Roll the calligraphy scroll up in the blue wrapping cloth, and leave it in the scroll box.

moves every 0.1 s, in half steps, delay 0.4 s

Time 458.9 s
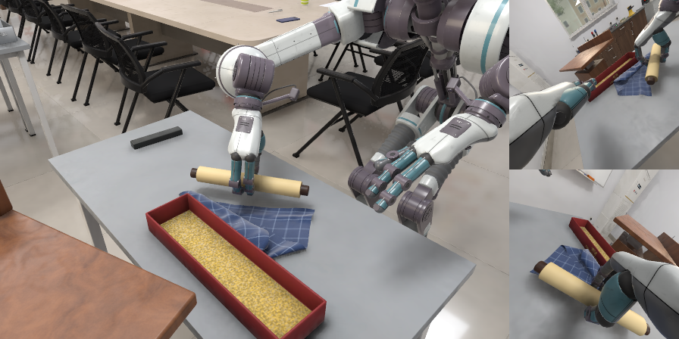C534 R497633439499600500471500404032t521525653i530578654m506578655e491609574 L577614397488599493585514550035t572372592i538323619m506311626e720544408

R466482525500510500500
R462488527500512500500
R461492525500512500500
R457496527500512500500e493490525
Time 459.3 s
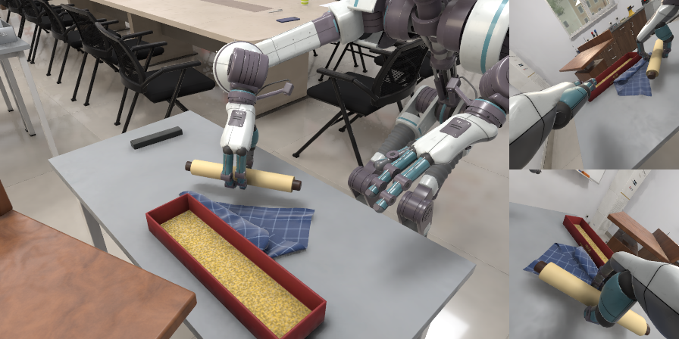C534 R491630443500600500466500406032t521525653i530578654m506578655e489607578 L577614397488599493585514550035t572372592i538323619m506311626e720544408

R452496526500512500500e495488526
R449498527500512500500e496492525
R445498529500512500500
R443500529500512500500
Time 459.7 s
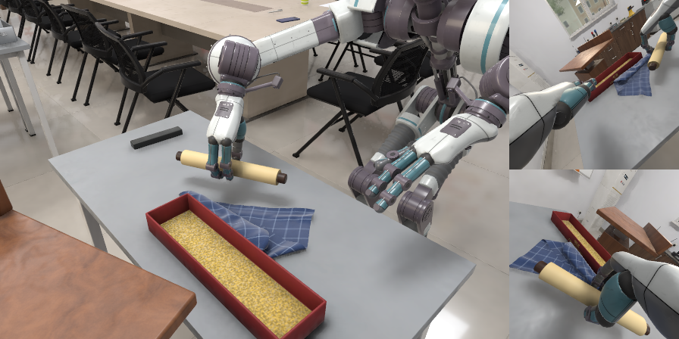C534 R483628448500600500458500409032t521525653i530578654m506578655e488606583 L577614397488599493585514550035t572372592i538323619m506311626e721544408

R441496528500512500500
R441498528502512501500
R439496527502514501500
R440496522500514500500
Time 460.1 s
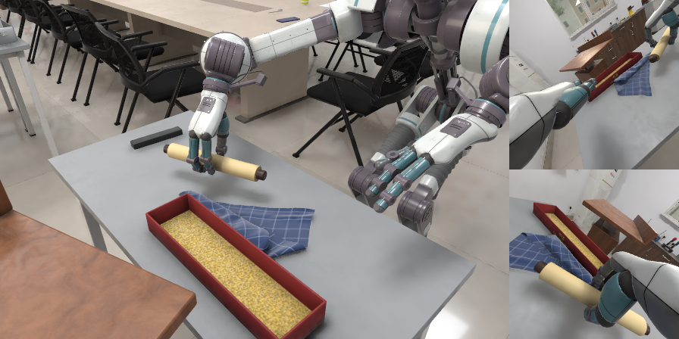C534 R471628454500600500450500413032t521525653i530578654m506578655e487605588 L577614397488599493585514550035t572372592i538323619m506311626e720544408

R438498518500512500500e496488509
R439502514500512500500
R440500510499514502500
R438500506499514502500
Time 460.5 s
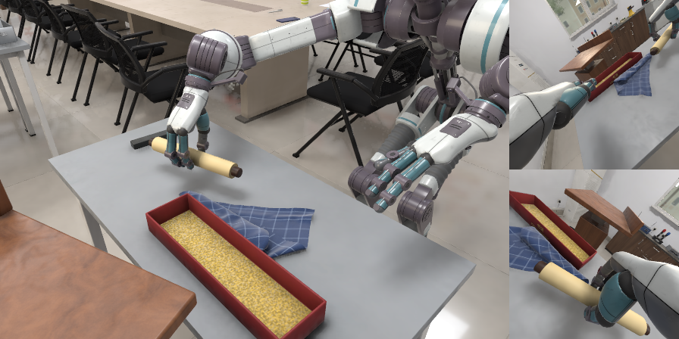C534 R460627459500600500443501418032t521525653i530578654m506578655e487604591 L577614397488599493585514550035t572372592i538323619m506311626e720544408

R436504502500514503500
R436508499502514501500
R438510496502514501500
R444510495499512502500
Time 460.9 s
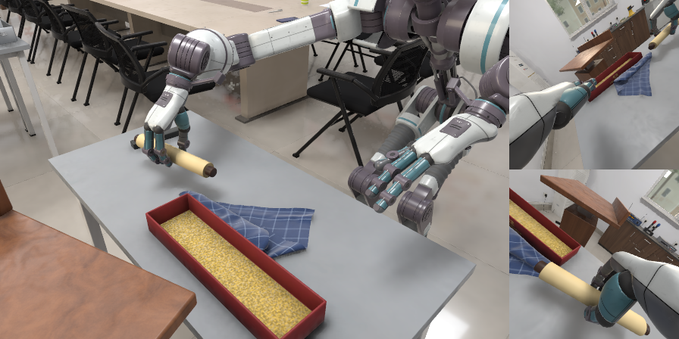C534 R447628462501600500435501424032t521526653i530578654m506578655e486602591 L577614397488599493585514550035t572372592i538323619m506311626e721544408

R451512495499510502500
R461512495e499494484
R472514497500504503500e500494490
R482520497
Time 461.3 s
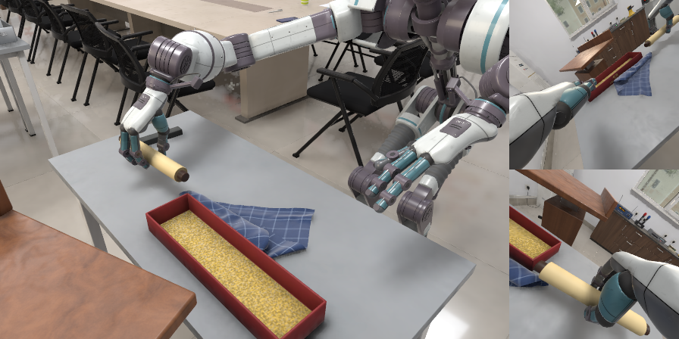C534 R433629462501600501428501431032t521526653i530578654m506578655e486601586 L577614397488599493585514550035t572372592i538323619m506311626e720544408

R490526497
R491532498
R494528498
R498522496
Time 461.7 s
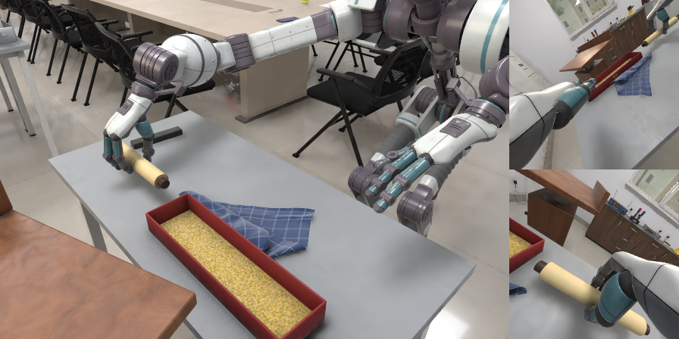C534 R423633461501600500424501435032t521526653i530578654m506578655e487601582 L577614397488599493585514550035t572372592i538323619m506311626e720544408

R500516500
R502510501
R500506503
R500502500
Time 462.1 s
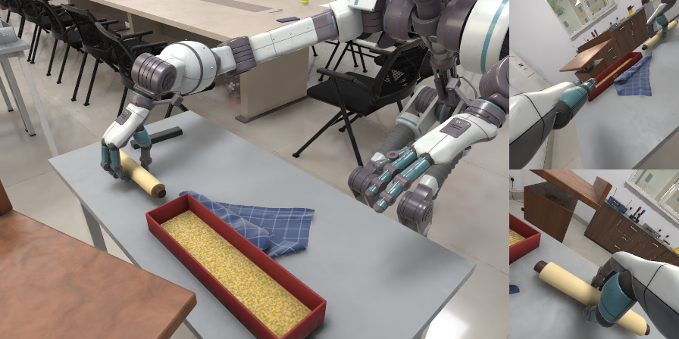C534 R422639460500600500424500435032t521526653i530578654m506578655e488603581 L577614397488599493585514550035t572372592i538323619m506311626e720544408

hold
hold
hold
R499494502
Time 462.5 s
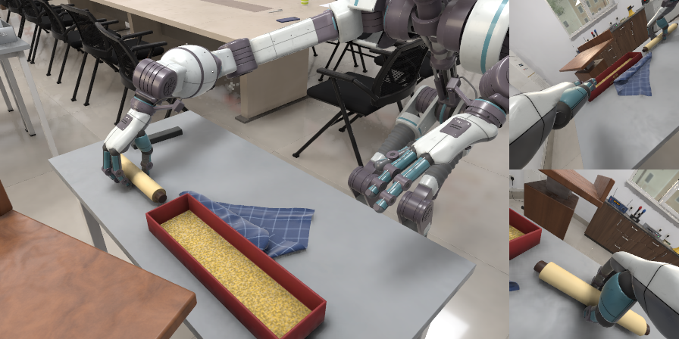C534 R422641461500600500424500435032t521526653i530578654m506578655e488604582 L577614397488599493585514550035t572372592i538323619m506311626e720544408

R495490504498500499500
R488490513
R481494521
R477498523
R478502519
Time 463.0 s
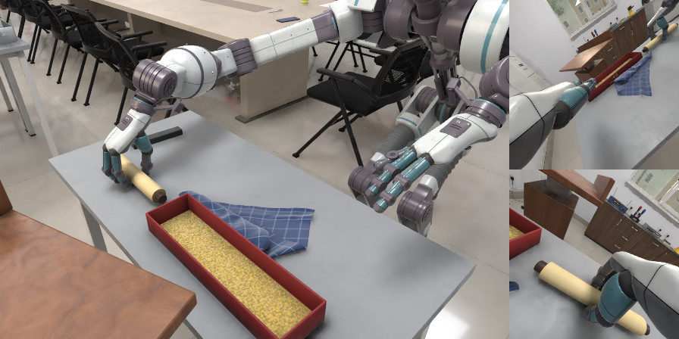C534 R422641461500600500424500435032t521526653i530578654m506578655e488604582 L577614397488599493585514550035t572372592i538323619m506311626e720544408

R486504512
R492506507
R498506503
R499504502
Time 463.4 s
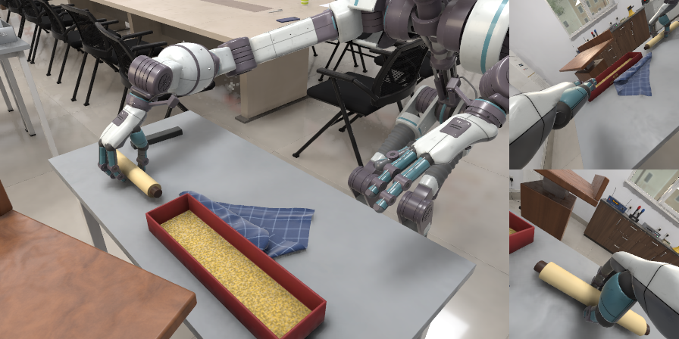C534 R417640465501600499424500435032t521526653i530578654m506578655e487604584 L577614397488599493585514550035t572372592i538323619m506311626e720544408

R499502502
hold
R502500501
hold
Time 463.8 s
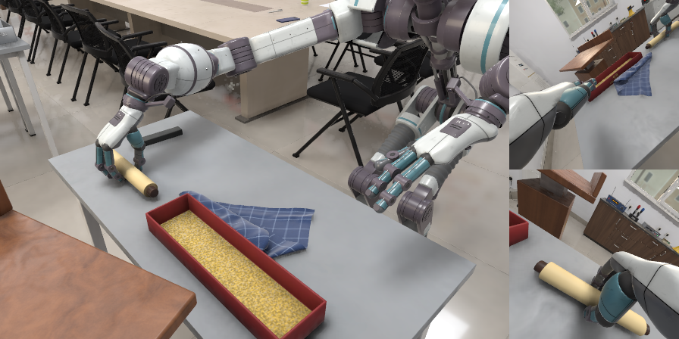C534 R416641466501600500424500435032t521526653i530578654m506578655e488604584 L577614397488599493585514550035t572372592i538323619m506311626e720544408

Rt501513498i500493498m500495499
Rt500504499i500497499m500498499
Rt500499500i500501500m500501500
R502498501
